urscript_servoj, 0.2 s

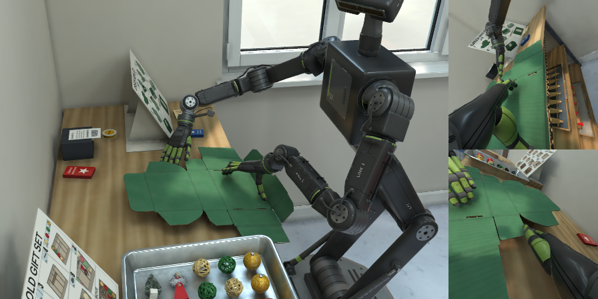R joints 48 39 -54 59 99 -58 -51, 553 -238 791, -12 16 -98, 61 79 6, 27, tips 56 104 74, 26 140 101, 4 151 105, -18 145 97, -40 123 85. L joints 27 26 -68 117 7 -61 19, 377 -25 804, 29 1 -96, -56 81 -16, 96, tips 15 37 106, 21 -130 107, 4 -130 108, -13 -131 105, -30 -124 84. Torso joints 441. Base. Camera 737 1356 1791, -17 -84 -51, -98 19 2
servoj([0.8460, 0.6800, -0.9474, 1.0267, 1.7230, -1.0174, -0.8923]) # right
rq_move(183) # right
set_thumb([0.056, 0.104, 0.074]) # right
set_index([0.026, 0.140, 0.101]) # right
set_middle([0.004, 0.151, 0.105]) # right
set_ring([-0.018, 0.145, 0.097]) # right
set_little([-0.040, 0.123, 0.085]) # right
servoj([0.4646, 0.4573, -1.1860, 2.0348, 0.1275, -1.0559, 0.3285]) # left
rq_move(0) # left
set_thumb([0.015, 0.037, 0.106]) # left
set_index([0.021, -0.130, 0.107]) # left
set_middle([0.004, -0.130, 0.108]) # left
set_ring([-0.013, -0.131, 0.105]) # left
set_little([-0.030, -0.124, 0.084]) # left
set_torso([0.441])
set_base([0.000, 0.000, 0.0000])

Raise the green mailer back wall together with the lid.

servoj([0.8585, 0.6507, -0.9542, 1.0091, 1.7074, -1.0106, -0.8783]) # right
rq_move(182) # right
set_index([0.027, 0.143, 0.097]) # right
set_middle([0.005, 0.154, 0.101]) # right
servoj([0.4601, 0.4608, -1.1853, 2.0311, 0.1230, -1.0420, 0.3303]) # left
set_thumb([0.016, 0.035, 0.107]) # left
set_index([0.021, -0.131, 0.107]) # left
set_middle([0.003, -0.130, 0.108]) # left
set_little([-0.031, -0.125, 0.083]) # left
set_base([0.000, 0.000, 0.0002])
